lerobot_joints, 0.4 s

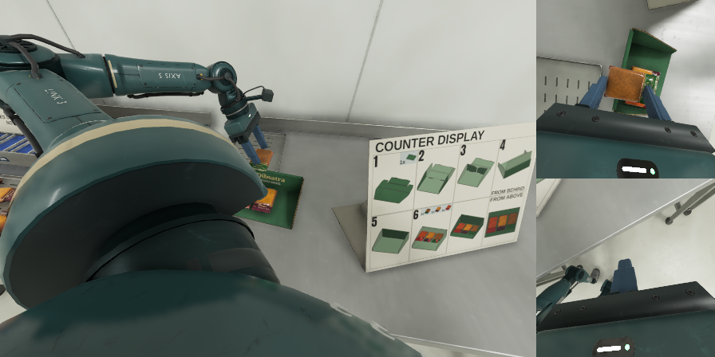R joints 49 56 -48 124 -113 87 21, 432 -198 113, 30 22 -93, 58 -81 0, 0. L joints 66 116 -77 114 -63 63 -55, 297 483 140, 30 -30 -91, -72 -69 0, 63. Torso joints 399. Base. Head 59 44. Camera 72 70 490, 37 61 -70, 85 -52 0
{"right_j1.pos": 49.2, "right_j2.pos": 55.7, "right_j3.pos": -47.8, "right_j4.pos": 124.2, "right_j5.pos": -113.0, "right_j6.pos": 86.9, "right_j7.pos": 21.3, "right_grip.pos": 0, "left_j1.pos": 66.4, "left_j2.pos": 116.3, "left_j3.pos": -76.8, "left_j4.pos": 113.7, "left_j5.pos": -63.2, "left_j6.pos": 62.7, "left_j7.pos": -55.2, "left_grip.pos": 58, "t1.pos": 398.7, "forward.pos": 0.0, "left.pos": 0.0, "turn_left.pos": 0.0, "pan.pos": 58.6, "tilt.pos": 44.0}

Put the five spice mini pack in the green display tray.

{"right_j1.pos": 49.1, "right_j2.pos": 55.7, "right_j3.pos": -47.9, "right_j4.pos": 124.2, "right_j5.pos": -113.1, "right_j6.pos": 86.8, "right_j7.pos": 21.3, "right_grip.pos": 1, "left_j1.pos": 64.7, "left_j2.pos": 114.9, "left_j3.pos": -81.5, "left_j4.pos": 126.6, "left_j5.pos": -72.7, "left_j6.pos": 51.9, "left_j7.pos": -42.8, "left_grip.pos": 55, "t1.pos": 399.6, "forward.pos": 0.1, "left.pos": 0.0, "turn_left.pos": 0.0, "pan.pos": 58.6, "tilt.pos": 44.1}
